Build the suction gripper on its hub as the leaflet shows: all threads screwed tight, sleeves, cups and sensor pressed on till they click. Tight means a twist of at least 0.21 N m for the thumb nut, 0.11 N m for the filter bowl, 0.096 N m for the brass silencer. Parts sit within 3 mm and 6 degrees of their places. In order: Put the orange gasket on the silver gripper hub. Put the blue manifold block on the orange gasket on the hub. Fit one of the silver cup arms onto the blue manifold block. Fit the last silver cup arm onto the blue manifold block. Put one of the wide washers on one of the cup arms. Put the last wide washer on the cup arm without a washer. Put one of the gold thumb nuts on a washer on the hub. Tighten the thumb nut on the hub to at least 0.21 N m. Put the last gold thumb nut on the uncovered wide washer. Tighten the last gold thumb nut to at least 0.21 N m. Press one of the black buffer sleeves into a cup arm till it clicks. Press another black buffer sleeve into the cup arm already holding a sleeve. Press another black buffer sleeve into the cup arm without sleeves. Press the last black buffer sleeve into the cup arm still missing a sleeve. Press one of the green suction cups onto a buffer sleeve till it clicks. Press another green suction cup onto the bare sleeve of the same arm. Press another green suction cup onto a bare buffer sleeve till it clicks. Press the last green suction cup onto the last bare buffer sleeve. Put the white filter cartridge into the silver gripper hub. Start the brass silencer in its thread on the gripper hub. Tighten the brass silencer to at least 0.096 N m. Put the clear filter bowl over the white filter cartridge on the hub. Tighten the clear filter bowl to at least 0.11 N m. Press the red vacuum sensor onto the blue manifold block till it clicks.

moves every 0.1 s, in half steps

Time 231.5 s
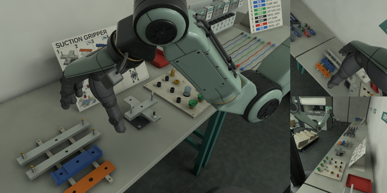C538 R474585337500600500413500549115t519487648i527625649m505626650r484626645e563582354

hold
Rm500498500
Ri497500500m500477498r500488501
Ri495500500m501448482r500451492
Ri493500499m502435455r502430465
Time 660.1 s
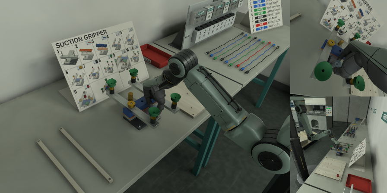C538 R514649416510599492449512585013t519533648i521579650m508552580r487549572e590620346

R502498499500576500500m500500497r500501497
R502498499499578498500
R502498499499578498500m500501498r500501497
R500498500501570497500t501505499i501494499m500501500r500501500
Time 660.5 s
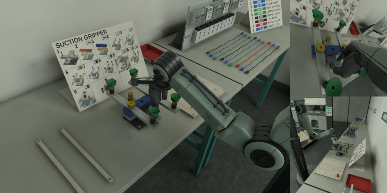C538 R514649416504599488504512599013t520533648i521579650m508553577r487550569e583618348

R500498500501554497500t499500500i500500501m500500501r500500502
R499498498499514498500t500499500i500501500r500499502
R499498498499460498500
R500500500500428500500t501499500i500500499
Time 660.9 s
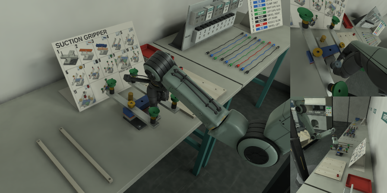C538 R514649415504599487513512598016t519532648i521580650m508553578r487550570e581617348

R500500500500422500500t500499500i500501500
R499500498500424500500t500498500i500502500
R497500499499426503500
R499500498499426503500t500499500
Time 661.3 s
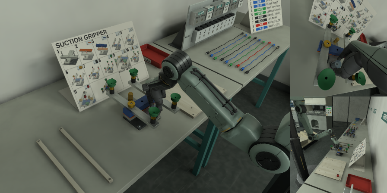C538 R514649415510599491457512589018t520530648i521582650m508553578r487550570e588619346

R499500498501428502500i500501500m500500503r500500502
R499498498500428500500i499501500m500499507r500499505
R502500499498428501500m500500507r500499507
R500500500498430501500m500500507r500499506
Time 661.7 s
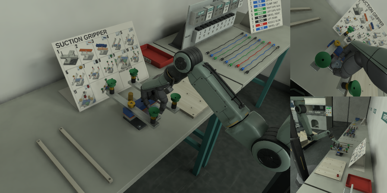C538 R514649415514599498416512552019t520530648i520583650m508552584r487549575e591620348

R500500500498430501500t500499500m500501504r500500504
R499500498498426501500
R501500497498424501500m500500502r500500502
R502498499500428500500t500502501i500497500m500500502
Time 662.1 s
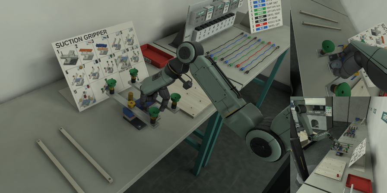C538 R514649415512599506401512499020t520529648i520583650m508552588r487548579e588618355

R500500500500444500500t500505500i501494500
R500500500t500509500i501490500
R500500500497524499500t500505500i501494500
R500500500497564499500t500503499i501496499
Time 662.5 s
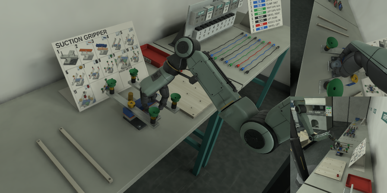C538 R514649416511599508403512477015t520532649i520579651m508552589r487548580e587617358

R502500499500576500500t501507498i501493497m500500497r500500497
R501500502502576499500t502512497i501489496m500499496r500500496
R501500502502576499500
R501498502501576502500i501488497m500500496r500500496
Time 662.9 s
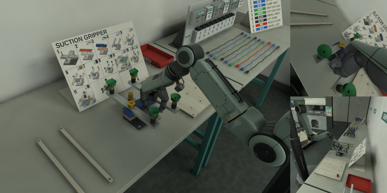C538 R514649416514599499409513539013t519533649i520579650m508552586r487548576e590619350

R501498502501574502500m500500496
R501498502502572499500m500500496r500500497
R502498499502572499500t503511497m500500496r500501497
R502498499502572499500
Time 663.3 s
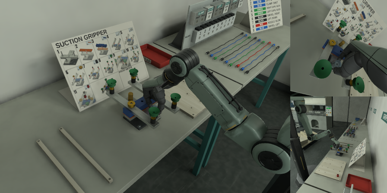C538 R514649416511599493438512577013t519533649i520579650m509552582r487548573e590620346

R503498501501574497500m500500496r500501497
R501498502499576498500
R500498500500578500500m500501497r500501497
R502498499502576499500t501508498i501491498m500501499
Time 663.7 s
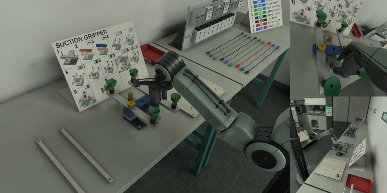C538 R514649416504599488498512599013t520533648i520579650m509552577r487550569e584618347

R500498500499560498500t500503499i500497499m500500501r500500501
R500498500499542498500t500499500i500501500
R500498500499522498500
Rt501500500i500501500
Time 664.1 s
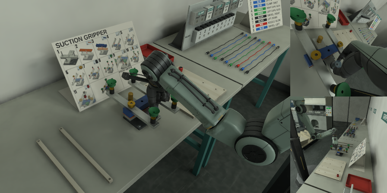C538 R514649416501599487531512594015t519532648i520580650m509552578r487550570e578616350

Rt501499500i500501500
Rt501498500i500502500
R500500500500494500500t501498500
R500500500500464500500m500500501
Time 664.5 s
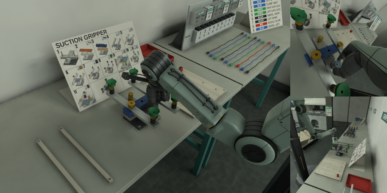C538 R514649416502599487526512596018t520530648i520582650m509552578r487550570e578616350

R499500498500434500500t500499500m500500506r500499505
R499500498500422500500m500500507r500499507
R499500498500422500500t499499500m499500508r500499507
R499500498501424502500i499501500m499500506r500500505
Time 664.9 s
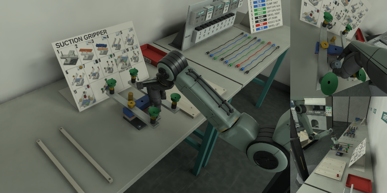C538 R514649415509599489477512596019t520529648i520583650m508552585r487549577e586619347

R499500498499426503500m500500503
R499500498498426501500m500501502
R499500498501428502500
R499500498501428502500
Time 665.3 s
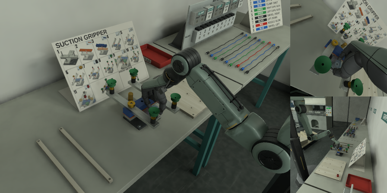C538 R514649415513599497424512564020t520529648i520584650m508552589r487549579e591620347

R499500498498428501500m500500501
R500500500498428501500
R500500500498428501500
R501500497498426501500
